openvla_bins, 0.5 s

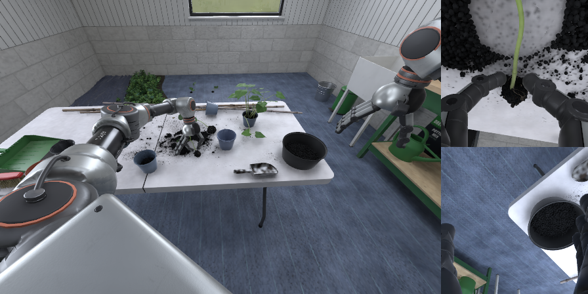R 431 -39 479, 0 73 69, -84 -37 39, 126, tips 0 -75 145, 23 74 147, 0 74 147, -23 74 147. L -139 4 904, 10 86 49, 92 -27 27, 17, tips 0 18 145, 23 -101 131, 0 -16 146, -23 -101 131. Camera 651, 0 -73 -69

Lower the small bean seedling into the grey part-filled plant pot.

128 128 128 128 128 128 255 128 128 128 128 128 128 128 128 128 128 128 128 128 128 128 128 128 128 7 128 123 128 128 127 127 128 132 128 128 127 127
